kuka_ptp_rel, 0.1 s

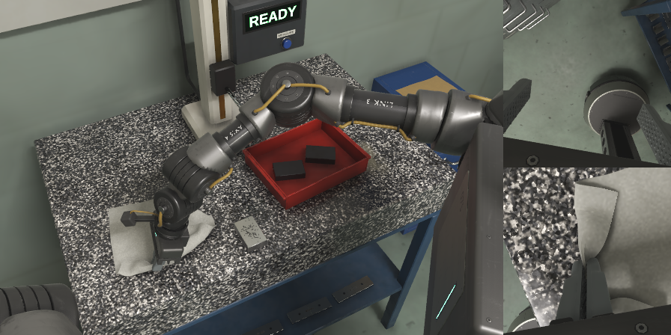R joints 94 1 -121 65 -46 5 -56, 674 -19 24, 29 20 -94, 58 -82 1, 2. L joints 132 34 -135 85 -75 35 131, 564 387 267, 0 0 -100, 0 -100 0, 110. Torso joints 766. Camera 273 468 940, 23 -65 -72, -95 -32 -1

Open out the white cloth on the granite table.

R: PTP_REL {A1 0.02, A2 -0.17, A3 0.14, A4 0.32, A5 -0.16, A6 -0.29, A7 0.36}
R: GRIP(28.4)
